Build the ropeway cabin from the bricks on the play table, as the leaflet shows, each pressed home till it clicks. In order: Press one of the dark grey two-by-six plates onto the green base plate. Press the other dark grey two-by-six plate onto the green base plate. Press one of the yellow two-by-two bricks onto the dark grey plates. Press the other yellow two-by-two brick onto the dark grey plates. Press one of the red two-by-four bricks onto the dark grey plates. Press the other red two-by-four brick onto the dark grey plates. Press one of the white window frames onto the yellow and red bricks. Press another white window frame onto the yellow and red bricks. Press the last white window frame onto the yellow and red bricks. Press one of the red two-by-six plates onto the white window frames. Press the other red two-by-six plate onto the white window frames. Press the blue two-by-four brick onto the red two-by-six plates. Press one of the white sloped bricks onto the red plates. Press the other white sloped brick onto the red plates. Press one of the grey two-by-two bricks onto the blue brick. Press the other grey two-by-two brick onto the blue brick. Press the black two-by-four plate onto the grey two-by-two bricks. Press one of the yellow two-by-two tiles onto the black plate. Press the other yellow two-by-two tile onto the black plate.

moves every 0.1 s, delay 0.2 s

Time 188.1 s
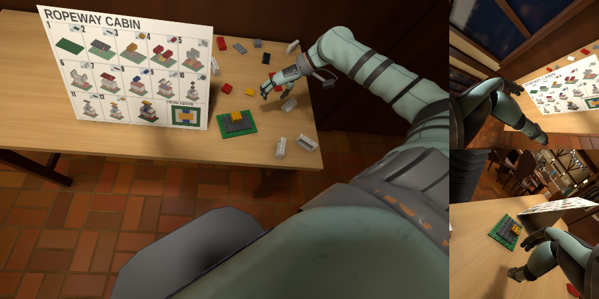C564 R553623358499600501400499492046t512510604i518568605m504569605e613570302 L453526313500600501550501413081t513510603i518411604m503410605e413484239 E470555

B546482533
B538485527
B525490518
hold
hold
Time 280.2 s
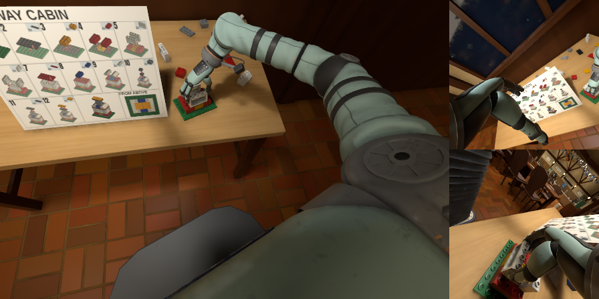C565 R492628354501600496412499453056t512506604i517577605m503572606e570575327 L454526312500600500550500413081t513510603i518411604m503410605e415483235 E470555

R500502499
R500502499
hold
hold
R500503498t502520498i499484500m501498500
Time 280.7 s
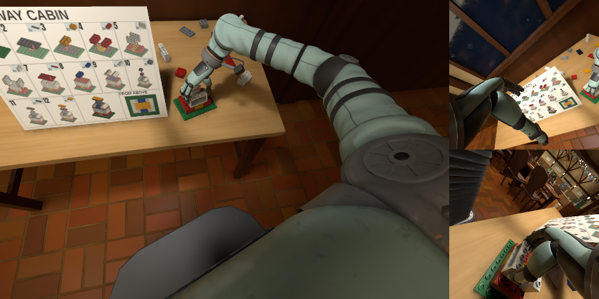C565 R492629355501600496411499453055t512506604i517577605m504572605e569575327 L454526312500600500550500413081t513510603i518411604m503410605e415483235 E470555

R500504498t502521498i499483500m501497500
R500504499t503524497i499481499m501495500
R500504499
R500504498
R500505498
R500506498
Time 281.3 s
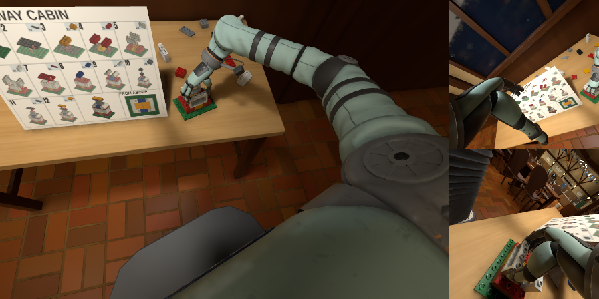C565 R492630355501600496411499453054t513507604i518577605m504569606e569575327 L454526312500600500550500413081t513510603i518411604m503410605e415483235 E470555

R500506498
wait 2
R500504499t501512499i499490500m500499500
R500503499t499500500i500500501m500501500
R500502498t500499500i500501500
R500500498t500498500i500501500m500502500
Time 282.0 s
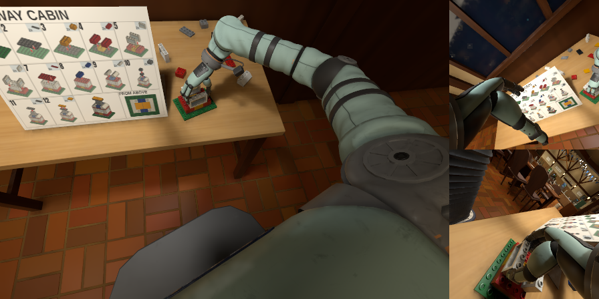C565 R492630355501600496412499453054t513506604i518577605m504569606e569576328 L453526312500600500550500413081t513510603i518411604m503410605e414484236 E470555

Rt500498500i500501500m500503500
Rt500498500i500502500m500504500
Rt500492500i500508500m500514500
R499497498t500490500i500506500m500515499
R499494499t500492500i500505500m500511500
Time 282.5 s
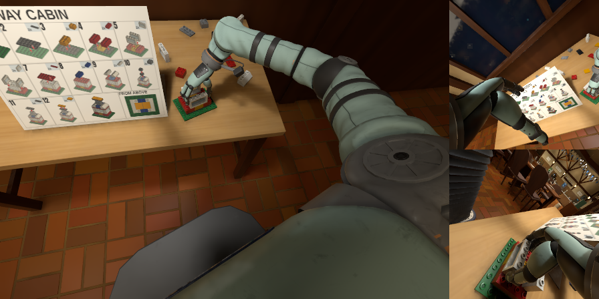C565 R492630354501600496411499453060t513503604i518580605m503571606e569576327 L454526311500600500550500413081t513510603i518411604m503410605e415483235 E470555

R499490499i500499500
R499484499m501500500
R499481499m500499500
R499486499
hold
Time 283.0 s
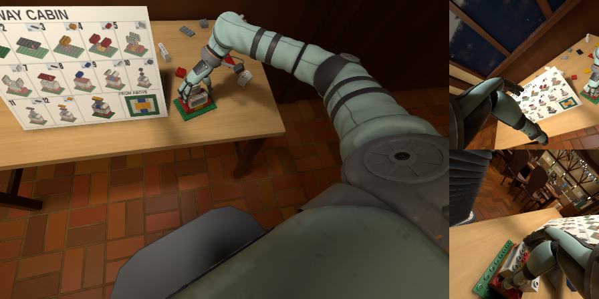C565 R491626354501600496412499453079t513494604i518585605m503585606e570574327 L454526311500600500550500413081t513510603i518411604m503410605e415483235 E470555

hold
hold
hold
R502497500501502500500t500499500i500501500m500501500
R505495501501504500500
R508494504502508500500
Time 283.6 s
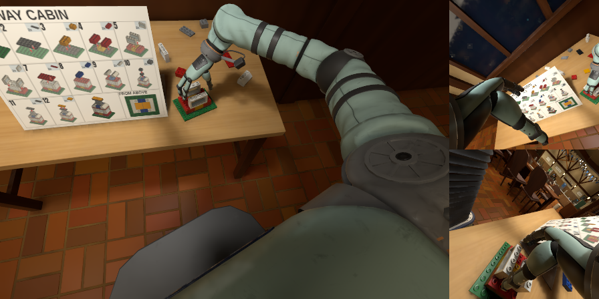C565 R491623354501600496412499453079t513494604i518585605m503585605e570572328 L454526312500600500550500413081t513510603i518411604m503410605e415483235 E470555

R510493506502511501500
R511493509502514501500
R511493512502516500500e513491497
R510496514501517500500
R508498515500517500500
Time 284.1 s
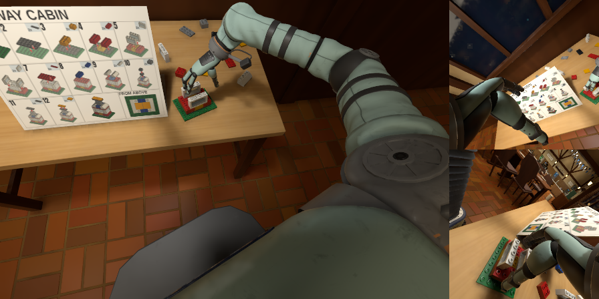C565 R496621358500600499405500469081t512493604i518586605m503585605e577570327 L454526312500600500550500413081t513510603i518411604m503410605e415483235 E470555

R507499515500517500500
R507498516501517500500
R508498515501517500500
R508498514500517500500
R508498514500517500500
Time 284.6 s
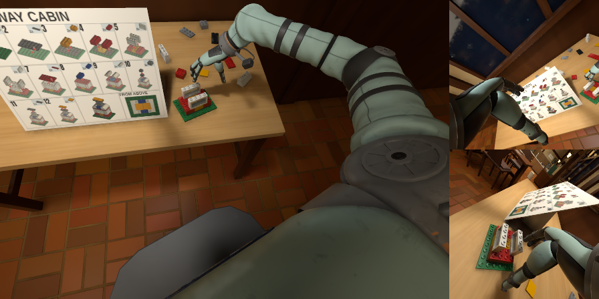C565 R500621367500600500400500502081t512493604i518586605m503585605e582567326 L453526312500600500550500413081t513510603i518411604m503410605e414484235 E470555

R507498515501518500500
R507498515501518500500
R508498515501517500500
R508498515501517500500
R508498515500517500500
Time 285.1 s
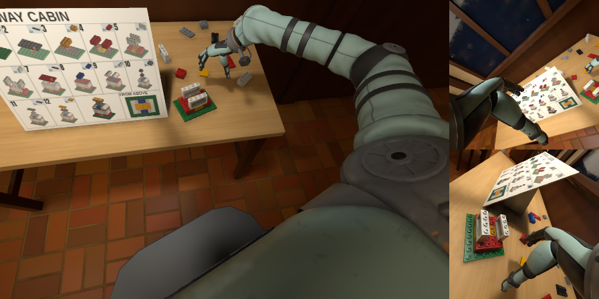C565 R505621376500600499406500535081t512493604i518586605m503585605e584565325 L453526312500600500550500413081t513510603i518411604m503410605e414484235 E470555

R508497515500517500500
R508497515501517499500
R506498513501515499500
R505498510501513500500
R503498507501509500500
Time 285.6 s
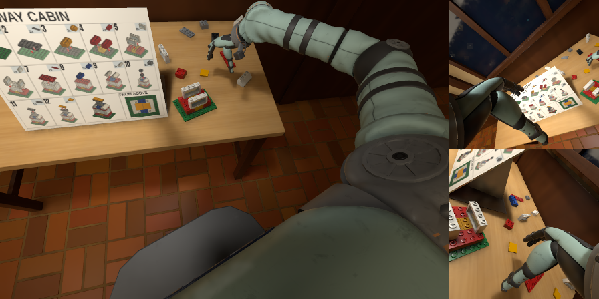C565 R510621385500600500423500563081t512493604i518586605m503585605e584563326 L453526312500600500550500413081t513510603i518411604m503410605e414484235 E470555

R502498504500505500500
hold
hold
hold
hold
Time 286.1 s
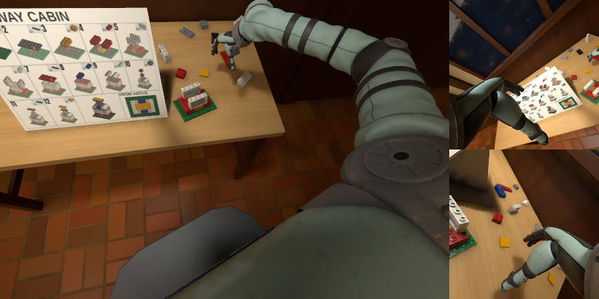C565 R512621389500600500433500574081t512493604i518586605m503585605e584563326 L453526312500600500550500413081t513510603i518411604m503410605e414484235 E470555

B501500501
B509498509
B522494523
B532491534
B535491536
B528493529
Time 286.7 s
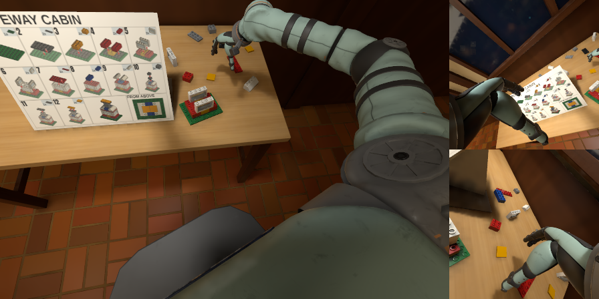C564 R511620391500600500433500574081t512493604i518586605m503585605e584564326 L453526313500600500550500413081t513510603i518411604m503410605e414484237 E470555

R500495497501501500500 B514497515
hold
hold
hold
hold
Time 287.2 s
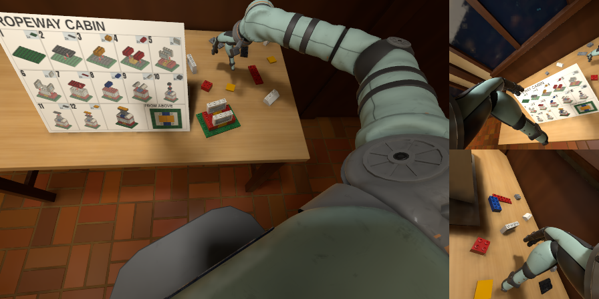C565 R512620388500600500433500574081t512493604i518586605m503585605e585563325 L454526310500600500550500413081t513510603i518411604m503410605e415483233 E470555

hold
hold
hold
R501495495
hold
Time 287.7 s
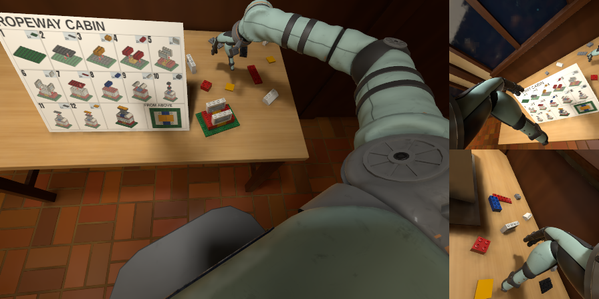C565 R512621389500600500433500574081t512493604i518586605m503585605e584563325 L453527312500600499550499413081t513510603i518411604m503410605e415484234 E470555

R499499500
R496500503500501500500
R493501504500503500500
R488502508500506500500
R483504513500508500500
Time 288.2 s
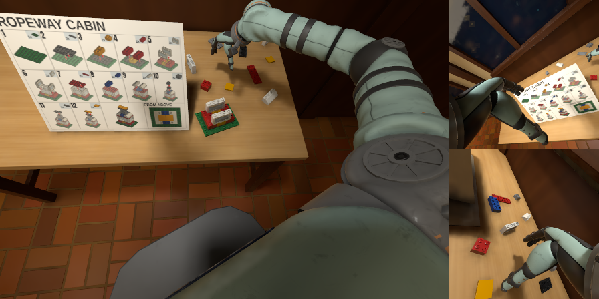C565 R511621390500600500434500575081t512493604i518586605m503585605e583564326 L453526312500600500550500413081t513510603i518411604m503410605e414484235 E470555

R475506516501510500500
R469508518501512500500
R465509517501511499500
R463508514501510499500
R466507509501508500500
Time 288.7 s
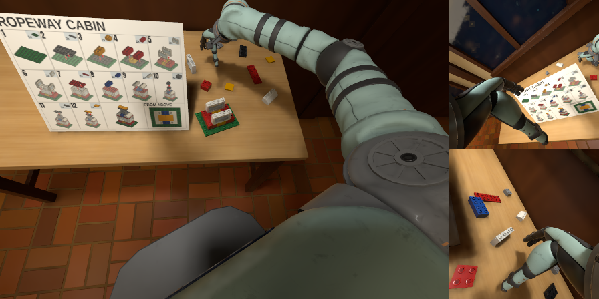C565 R498625399500600499448501586081t512493604i518586605m503585605e568568330 L453526312500600500550500413081t513510603i518411604m503410605e414484235 E470555

R472506504501506500500
R481504501
R488502500502502500500
R494501499
hold
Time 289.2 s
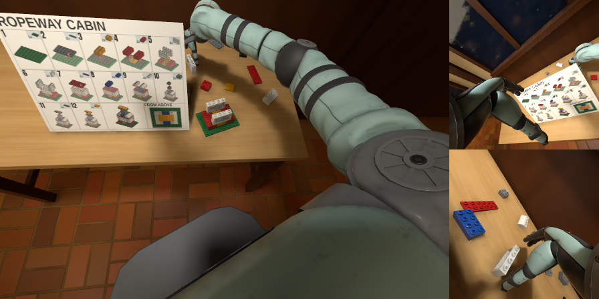C565 R484630403500600499458501591081t512493604i518586605m503585605e546571331 L454526312500600500550500413081t513510603i518411604m503410605e415483235 E470555

hold
hold
R502504498
R503509498
R502511497
R502511497
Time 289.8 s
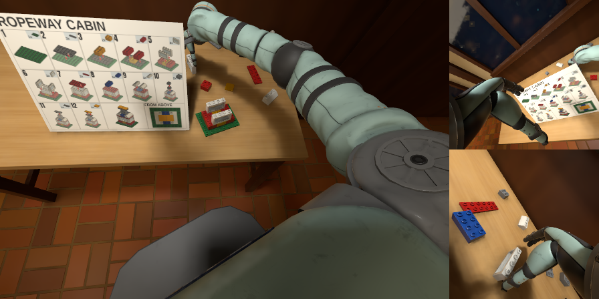C565 R483631403500600500459500591081t512493604i518586605m503585605e544572330 L454526312500600500550500413081t513510603i518411604m503410605e415483235 E470555

R502509498
R500505499
R500501499
R500499498
hold
